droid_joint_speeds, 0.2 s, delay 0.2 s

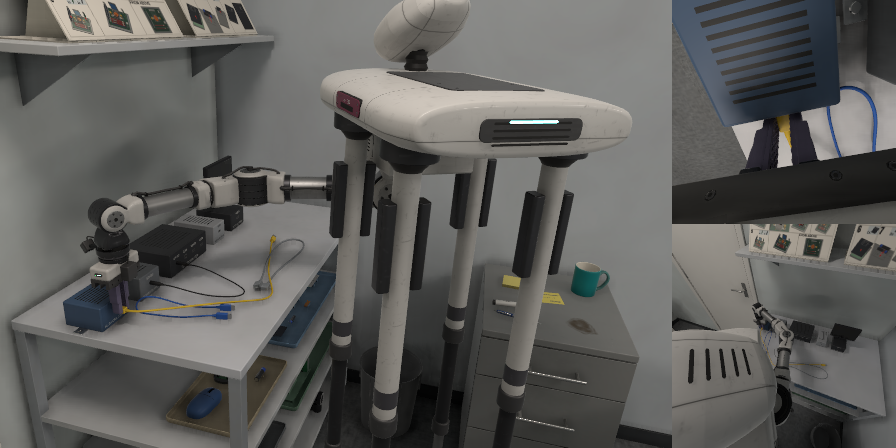R joints -64 87 -88 56 87 -91 62, 218 664 47, 1 -2 -100, 85 -53 2, 13. Torso joints 606. Base. Camera -950 537 686, 89 -29 -36, -30 -95 4

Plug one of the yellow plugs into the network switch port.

[0.05, 0.00, 0.00, 0.13, -0.01, -0.01, 0.08, 1.00, 0.000, 0.000, 0.000, 0.00]
